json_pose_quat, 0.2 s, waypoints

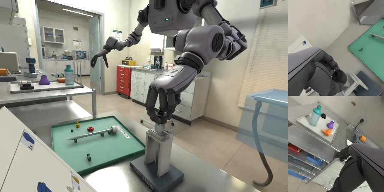R 344 -387 239, 0 0 -100, 100 0 0, 96, tips 15 -12 123, 26 105 124, 5 106 125, -16 106 122, -40 102 103. L 485 519 182, 0 1 -100, -99 10 0, 24, tips 14 -26 124, 22 -68 126, 5 -64 126, -12 -43 56, -28 -40 51. Base. Camera 735 779 327, -57 -78 -26, -82 57 7
{"right": {"position": [0.344, -0.387, 0.239], "rotation": [0.001, -0.707, -0.707, -0.001], "gripper": 0.096, "thumb": [0.015, -0.012, 0.123], "index": [0.026, 0.105, 0.124], "middle": [0.005, 0.106, 0.125], "ring": [-0.016, 0.106, 0.122], "little": [-0.040, 0.102, 0.103]}, "left": {"position": [0.485, 0.519, 0.182], "rotation": [0.002, -0.670, 0.743, 0.002], "gripper": 0.024, "thumb": [0.014, -0.026, 0.124], "index": [0.022, -0.068, 0.126], "middle": [0.005, -0.064, 0.126], "ring": [-0.012, -0.043, 0.056], "little": [-0.028, -0.040, 0.051]}, "base": [0.000, 0.000, 0.000]}

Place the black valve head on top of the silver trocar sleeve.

{"right": {"position": [0.344, -0.388, 0.240], "rotation": [0.000, -0.707, -0.707, 0.000]}, "left": {"position": [0.485, 0.517, 0.180], "rotation": [-0.003, -0.489, 0.872, -0.003], "gripper": 0.009, "thumb": [0.020, -0.067, 0.106], "index": [0.020, -0.042, 0.116], "middle": [0.005, -0.046, 0.117], "little": [-0.028, -0.040, 0.050]}}
